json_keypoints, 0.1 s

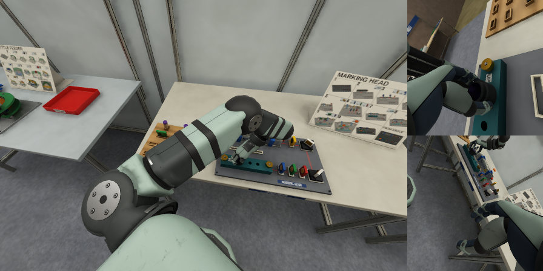R 322 -486 182, 0 0 -100, 58 82 0, 51, tips 12 8 104, 20 71 105, 5 71 105, -8 34 56. L 467 137 70, 0 0 -100, 96 -28 0, 41, tips 15 -13 105, 20 -66 105, 5 -66 105, -8 -34 49. Base. Head 40 52. Camera 112 45 654, 47 40 -78, 64 -76 0
{"right": {"points": [321.3, -486.1, 301.8, 301.3, -514.7, 181.7, 341.9, -456.9, 181.9], "thumb": [12.3, 7.6, 104.4], "index": [20.1, 70.8, 105.3], "middle": [5.0, 70.9, 105.3], "ring": [-8.2, 33.9, 55.6]}, "left": {"points": [466.8, 136.3, 190.0, 496.4, 127.9, 70.1, 438.2, 145.2, 69.9], "thumb": [15.3, -12.5, 104.6], "index": [20.4, -65.7, 105.2], "middle": [5.1, -66.1, 105.0], "ring": [-8.1, -34.0, 49.4]}, "base": [0.0, 0.0, 0.000], "head": [0.700, 0.901]}

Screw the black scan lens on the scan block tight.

{"right": {"points": [321.8, -485.3, 302.2, 301.5, -514.3, 182.2, 342.4, -456.2, 182.2], "thumb": [12.4, 6.8, 104.5], "index": [20.2, 70.9, 105.3], "middle": [5.0, 71.1, 105.3], "ring": [-8.2, 33.8, 55.7]}, "left": {"points": [465.9, 136.4, 187.4, 482.4, 120.1, 67.5, 450.4, 152.8, 67.4], "thumb": [14.0, -36.2, 99.0], "index": [19.0, -54.7, 103.5], "middle": [4.9, -54.9, 102.1], "ring": [-8.1, -34.5, 48.3]}, "base": [0.1, 0.0, 0.000]}
